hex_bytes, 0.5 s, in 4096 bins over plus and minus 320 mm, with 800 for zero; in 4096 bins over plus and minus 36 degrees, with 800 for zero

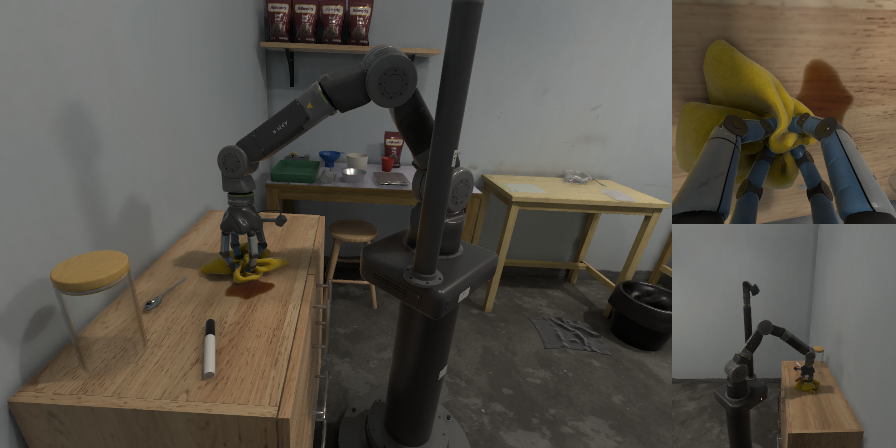R -208 428 726, 1 99 -13, -74 -8 -66, 20, tips 0 -19 145, 18 -1 147, 0 17 147, -13 -1 146. Camera 1258, 2 39 92, 100 -4 0

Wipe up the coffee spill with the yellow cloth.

9248D98327F280A7FFF72800800800800800800800800800800800800
